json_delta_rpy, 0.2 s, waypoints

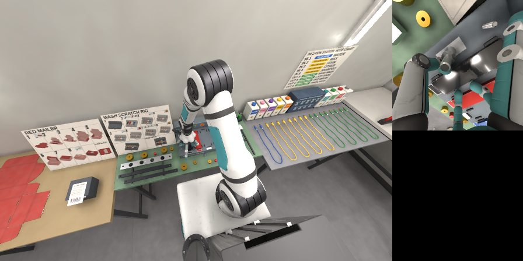R 477 108 52, 0 0 -100, -1 -100 0, 50, tips 0 -33 134, 114 -38 128, 20 27 134, -18 27 133, -111 -36 129. Base. Head -14 54. Camera 13 170 872, 56 -15 -81, -25 -97 0

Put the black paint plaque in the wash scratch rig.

{"arm": {"position": {"x": -0.3, "y": 0.2, "z": 6.1}, "grip": 0.34, "thumb": {"thumb_x": 0.0, "thumb_y": -2.0, "thumb_z": 2.0}, "index": {"index_x": 0.0, "index_y": 0.0, "index_z": 1.0}, "middle": {"middle_x": 1.5, "middle_y": 0.7, "middle_z": 3.3}, "ring": {"ring_x": -1.7, "ring_y": 1.8, "ring_z": 2.2}, "little": {"little_x": -0.2, "little_y": -0.2, "little_z": -0.3}}}
